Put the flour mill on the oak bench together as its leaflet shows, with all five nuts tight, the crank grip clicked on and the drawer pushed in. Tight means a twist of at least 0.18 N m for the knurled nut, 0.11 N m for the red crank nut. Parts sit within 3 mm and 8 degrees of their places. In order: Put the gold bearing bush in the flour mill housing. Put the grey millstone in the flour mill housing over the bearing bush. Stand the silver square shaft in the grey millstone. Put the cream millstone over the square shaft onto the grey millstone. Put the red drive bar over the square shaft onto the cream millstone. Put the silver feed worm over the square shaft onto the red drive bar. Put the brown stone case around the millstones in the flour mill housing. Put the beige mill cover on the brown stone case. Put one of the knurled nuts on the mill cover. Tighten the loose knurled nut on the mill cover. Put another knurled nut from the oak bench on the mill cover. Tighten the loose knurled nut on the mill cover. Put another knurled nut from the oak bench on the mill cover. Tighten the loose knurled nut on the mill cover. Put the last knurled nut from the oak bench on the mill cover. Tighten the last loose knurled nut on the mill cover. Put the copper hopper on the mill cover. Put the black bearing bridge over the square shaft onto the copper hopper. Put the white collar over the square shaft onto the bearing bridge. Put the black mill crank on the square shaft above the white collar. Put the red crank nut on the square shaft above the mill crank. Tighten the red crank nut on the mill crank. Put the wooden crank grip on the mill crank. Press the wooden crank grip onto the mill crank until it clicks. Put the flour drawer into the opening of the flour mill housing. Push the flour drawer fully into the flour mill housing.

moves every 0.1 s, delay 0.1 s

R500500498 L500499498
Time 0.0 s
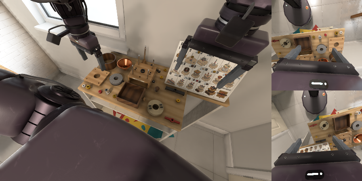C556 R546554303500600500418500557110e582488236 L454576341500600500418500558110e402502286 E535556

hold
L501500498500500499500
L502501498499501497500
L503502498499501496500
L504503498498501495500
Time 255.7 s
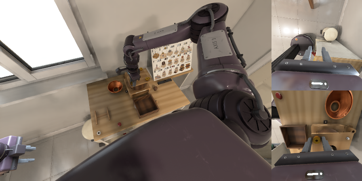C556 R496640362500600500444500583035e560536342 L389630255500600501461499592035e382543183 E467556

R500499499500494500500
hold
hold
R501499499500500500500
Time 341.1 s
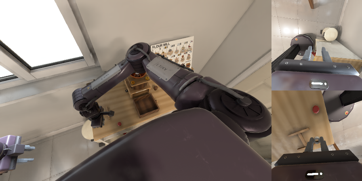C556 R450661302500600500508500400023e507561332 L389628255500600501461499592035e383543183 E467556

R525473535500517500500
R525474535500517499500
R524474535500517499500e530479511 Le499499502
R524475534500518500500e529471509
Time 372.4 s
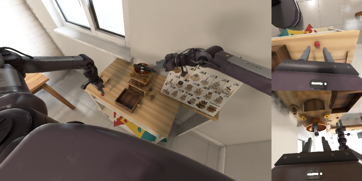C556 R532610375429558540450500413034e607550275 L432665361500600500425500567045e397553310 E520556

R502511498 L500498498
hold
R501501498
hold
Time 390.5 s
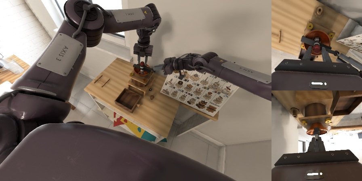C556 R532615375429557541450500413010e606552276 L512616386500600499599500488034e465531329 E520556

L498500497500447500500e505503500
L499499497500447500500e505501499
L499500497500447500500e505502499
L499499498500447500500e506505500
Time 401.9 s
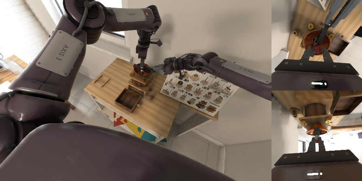C556 R532615375429557541450500413010e606552276 L513616386499600500493500400040e466529328 E520556

L498500497500446500514
L498500497500446500500e506506500
L499499498500447500500e508500498
L499499498500447500500
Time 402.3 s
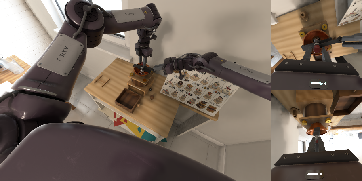C556 R532615375429557541450500413010e606552275 L512616386500600499569499428036e465532329 E520556

L499499498500446500491e506505500
L499500497500446501500e506503499
L499499497500446501500e506503499
L499500497500446500500e505502499
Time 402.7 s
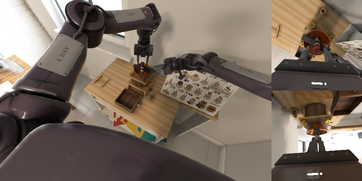C556 R532615375429557541450500413010e606552275 L513616386500600499600500502040e465532329 E520556

L499500498501447500500
L499499498501446500500e505503500
L498500498500446500500e506501499
L498499498500446500500e506504500
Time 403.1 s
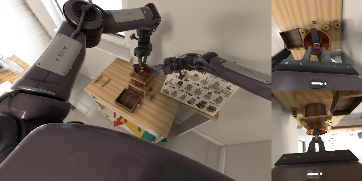C556 R532615375429557541450500413010e606552275 L513616386501600500557500582034e464532329 E520556

L499499497500446500500e506504500
L499500497500446500500e506502499
L499500497500446500500e507502499
L498499498500446500500e507505500
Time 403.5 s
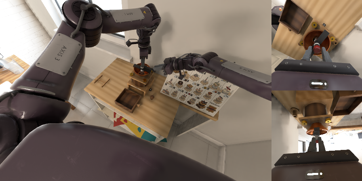C556 R532615375429557541450500413010e606552276 L513616386501600500488500599034e464532329 E520556

L499499498500446500500e507503499
L499500498500446500500e507503499
L499499498500447500500e507503499
L498499498500450500476
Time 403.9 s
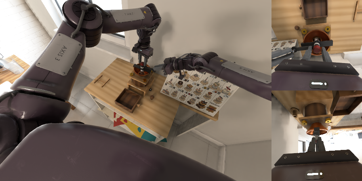C556 R532615375429557541450500413010e606552276 L513616386500600501418500558034e464532329 E520556

L499499497500465500500
L499500497500483500500
L498500498500494500500
hold
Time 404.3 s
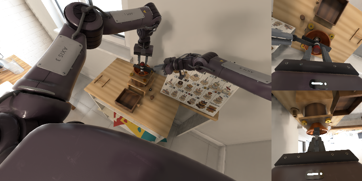C556 R532615375429557541450500413010e606552276 L512616386500600501402500517029e464533330 E520556

hold
L499499497
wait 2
L499499498500523500500e507495497
L499499498500546500500
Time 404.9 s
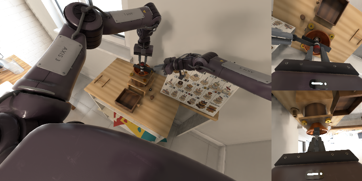C556 R532615375429557541450500413010e606552275 L512616386500600501402500522025e464534330 E520556

L499499497500553500500
L499499497500554500500
L499499497500554500500
L499499498500553500500
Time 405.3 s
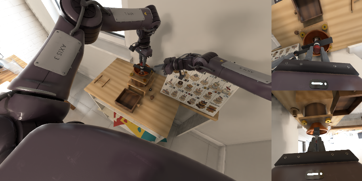C556 R532615375429557541450500413010e606552276 L512616386500600500459500591025e464528328 E520556

L499499498500553500500e507502499
L499499498500554500500e506506500
L499499498500554500500e507505500
L499499498500554500500e507505500
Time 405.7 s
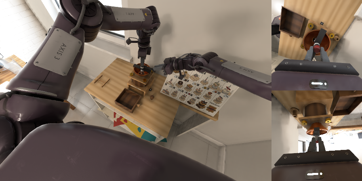C556 R532615375429557541450500413010e606552276 L513616386501600500530500595025e465527328 E520556

L499499497500554500500
L499499497500554500500e507504499
L499499498500554500500e507507500
L499499498500553500500e507506500
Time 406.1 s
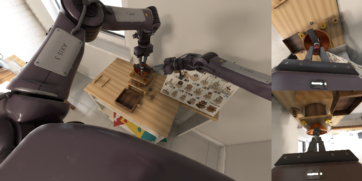C556 R532615375429557541450500413010e606552276 L513616386500600499591500542025e465527328 E520556

L499499498500553500500e506505500
L499499498500554499500
L499499498500554499500e507504500
L499499497500554500500e507506500
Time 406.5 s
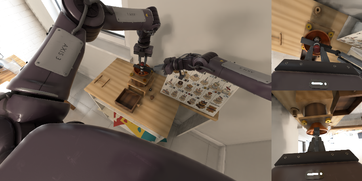C556 R532615375429557541450500413010e606552275 L512616386500600499592500461025e466527327 E520556

L499499497500554500500e507504500
L499499498500554500500e506504500
L498499498500554500500e506504500
L499499497500555500500e506504500
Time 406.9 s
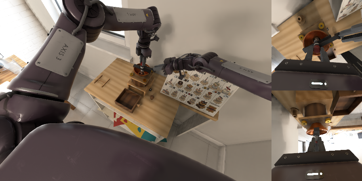C556 R532615375429557541450500413010e606552275 L512616386499600500524500403025e466527327 E520556

L499499497500555500500e505504500
L499499497499551500500
L499499498499531500500e506504499
L499499497500511500500
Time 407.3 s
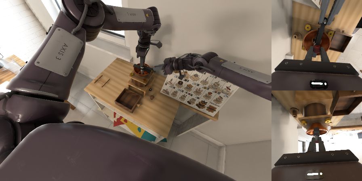C556 R531615375429557541450500413010e606552275 L512616386499600500460500409025e466526327 E520556

hold
hold
L498499497500510500500
L499499497500518500500
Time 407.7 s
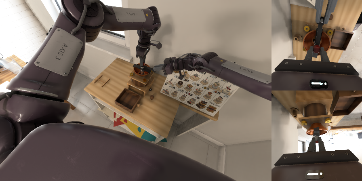C556 R531615375429557541450500413010e606552275 L512616386499600501451500413025e466526327 E520556

L499499497500513500500
hold
hold
hold
hold
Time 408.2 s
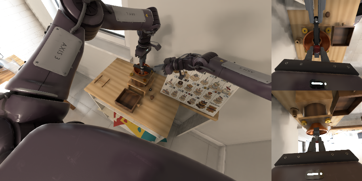C556 R532615375429557541450500413010e606552275 L512616386499600501441500419025e466526327 E520556

hold
L498499498499500500500
L497499499499499500500
hold
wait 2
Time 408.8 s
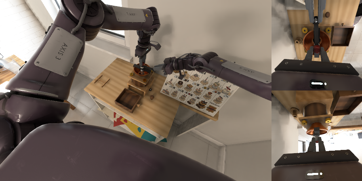C556 R532615375429557541450500413010e606552276 L512616386500600500442500419025e466526327 E520556

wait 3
L498499498501500500514
L498499498501500500509
hold
hold
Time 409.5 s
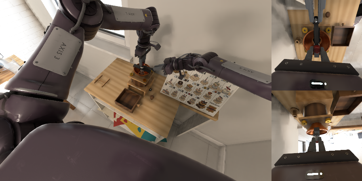C556 R532615375429557541450500413010e606552276 L512616386500600500442500418025e465526327 E520556

hold
hold
L499496498
L499491498
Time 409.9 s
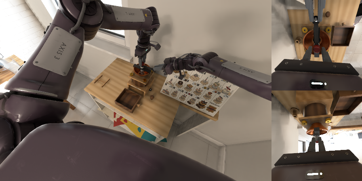C556 R532615375429557541450500413010e606552276 L512616386500600501442500418034e465526327 E520556

L499484496
L498477492500499500500
L495482482501494500500
L491496465502487499500
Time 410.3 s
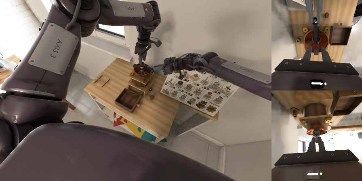C556 R532615375429557541450500413010e606552275 L512609385500600501442500418034e464522326 E520556

L489507456503482498500
L489513454504478496500
L491518455504476495521
L492519458504475495500
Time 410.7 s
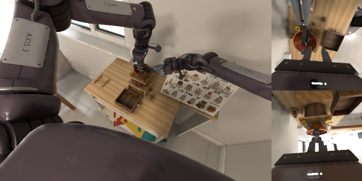C556 R532615375429557541450500413010e606552276 L508611368502600506466506406034e445519326 E520556

L494520460503475495500
L496521462503475495500
L498523464503475494500
L501525467503475493500e498514504
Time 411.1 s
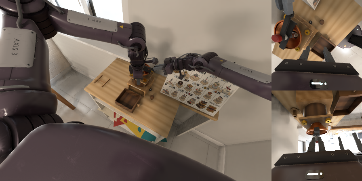C556 R532615376429557541450500413010e606552276 L505622349507599515509514401055e432527327 E520556

L507528473502475493500
L514532481502475492500
L522533492502475492500
L528531504502475491500
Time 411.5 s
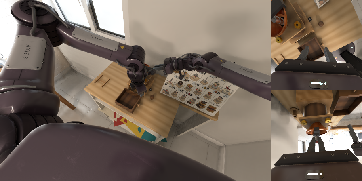C556 R532615376429557541450500413010e606552276 L509633340510597521543514411055e435533330 E520556

L531529512502476491500
L532527518502477491500
L530525519502479491500
L526523517501483492500
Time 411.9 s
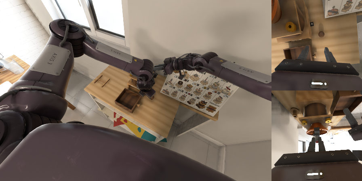C556 R532615376429557541450500413010e606552276 L522647344514595528574509434055e447545333 E520556

L522520514501487494500
L517517511501490495500
L512514507501494496500
L506510504501497498500
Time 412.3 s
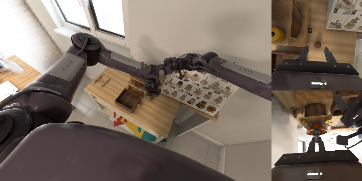C556 R532615376429557541450500413010e606552276 L532657351516593532588502452055e456554332 E520556

L502506501500499499500
L500502500
hold
hold
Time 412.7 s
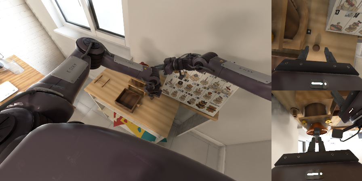C556 R532615376429557541450500413010e606552276 L534660352517593533589500454055e457557332 E520556

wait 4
L500499501
Le504497500
hold
hold
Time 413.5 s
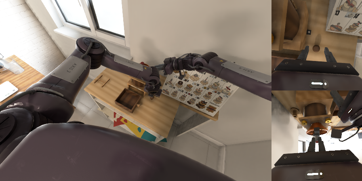C556 R532615376429557541450500413010e606552276 L534660353517593533589500454055e458556332 E520556

hold
L499505499
L499511499
L499516499
